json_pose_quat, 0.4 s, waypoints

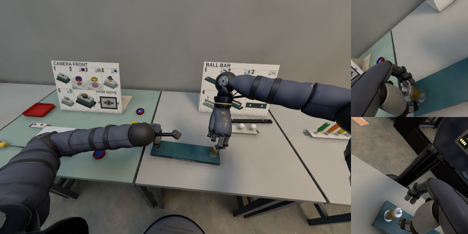R 437 -121 137, 0 0 -100, -100 2 0, 37, tips 15 21 124, 24 72 125, 6 73 125, -10 40 66, -21 39 60. L 440 139 67, 0 0 -100, -99 -14 0, 33, tips 15 -23 125, 24 -71 126, 7 -71 125, -10 -40 66, -22 -39 60. Camera 131 11 556, 70 10 -71, 14 -99 0
{"right": {"position": [0.437, -0.121, 0.137], "rotation": [0.001, 0.701, -0.714, 0.000], "gripper": 0.037, "thumb": [0.015, 0.021, 0.124], "index": [0.024, 0.072, 0.125], "middle": [0.006, 0.073, 0.125], "ring": [-0.010, 0.040, 0.066], "little": [-0.021, 0.039, 0.060]}, "left": {"position": [0.440, 0.139, 0.067], "rotation": [0.001, 0.754, -0.656, -0.001], "gripper": 0.033, "thumb": [0.015, -0.023, 0.125], "index": [0.024, -0.071, 0.126], "middle": [0.007, -0.071, 0.125], "ring": [-0.010, -0.040, 0.066], "little": [-0.022, -0.039, 0.060]}}

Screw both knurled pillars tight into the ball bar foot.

{"right": {"position": [0.437, -0.119, 0.066], "rotation": [0.001, 0.809, -0.587, -0.001], "middle": [0.006, 0.074, 0.126]}, "left": {"position": [0.439, 0.140, 0.067], "rotation": [0.001, 0.754, -0.656, 0.000], "middle": [0.006, -0.071, 0.125], "little": [-0.021, -0.039, 0.060]}}
